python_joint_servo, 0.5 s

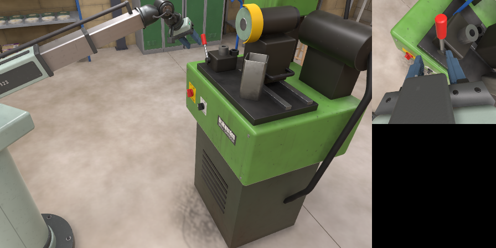R joints -50 106 155 183 4 -65 -50, 653 733 1061, 37 54 -76, 89 2 45, 47. Camera 1096 -383 1494, -32 74 -59, 92 40 1
arm.servo_j([-0.868, 1.843, 0.155, 0.183, 0.069, -1.132, -0.866])
arm.gripper.move(0.047)

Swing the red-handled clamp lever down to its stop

arm.servo_j([-0.895, 1.832, 0.197, 0.225, 0.038, -1.225, -0.855])
